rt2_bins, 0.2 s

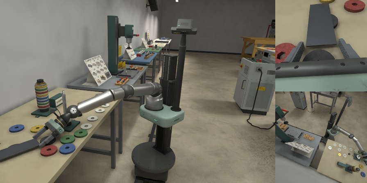R 962 25 20, 88 1 -47, 1 -100 0, 86. Base. Camera 1186 977 601, -66 -68 -33, -73 69 3

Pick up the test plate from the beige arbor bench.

0 127 128 126 128 128 128 56 128 128 128
